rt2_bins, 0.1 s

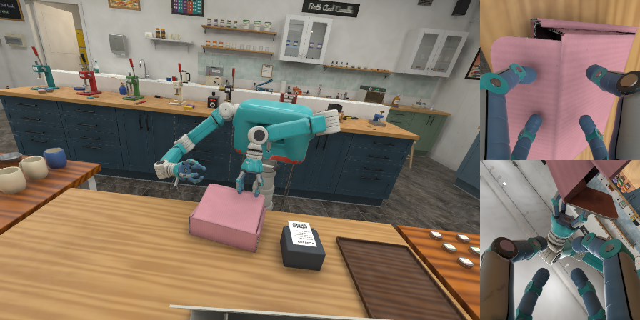R 522 -232 957, 20 95 25, -98 19 4, 40, tips 0 -27 123, 26 0 123, 0 26 123, -26 0 123. L 563 -9 944, 32 2 -95, 62 75 23, 69, tips 0 44 123, 41 0 123, 0 -39 123, -41 0 123. Base. Camera 1260 99 1387, -89 -20 -41, -26 96 9

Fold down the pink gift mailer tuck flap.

0 128 128 128 128 128 128 174 128 128 128 128 128 128 128 128 128 128 128 128 128 128 126 127 124 128 77 128 132 128 132 128 128 128 122 128 124 128 128 128 128 128
